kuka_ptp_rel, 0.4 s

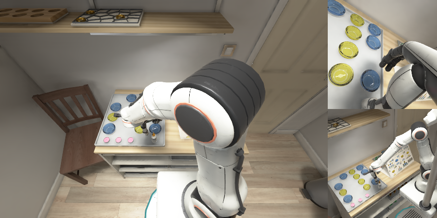R joints -45 13 129 -72 49 99, 465 239 129, -3 -8 -100, 93 -36 0, 96, tips 21 8 177, 34 125 178, 9 125 178, -14 57 94, -30 55 85. Torso joints 586. Base. Head 0 50. Camera 18 158 828, 64 0 -77, 0 -100 0

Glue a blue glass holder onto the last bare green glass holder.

PTP_REL {A1 3.28, A2 4.12, A3 -2.84, A4 0.15, A5 1.64, A6 9.92}
GRIP(96.5)
